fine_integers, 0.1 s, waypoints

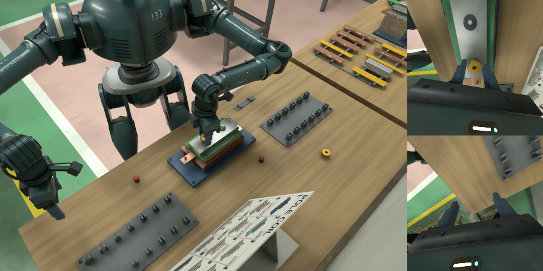R 498 -337 158, 0 0 -100, 100 0 0, 78. L 409 106 115, 0 0 -100, 100 2 0, 37. Base. Camera 968 -132 868, -58 24 -78, 37 93 1
49840,-33709,15802,22226,22184,-38,7774,40926,10641,11454,-21918,-22471,29,3689,0,0,0

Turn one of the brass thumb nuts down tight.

49838,-33657,15818,22180,22126,13,7774,40915,10593,11390,-23141,-21215,29,3690,8,-57,6
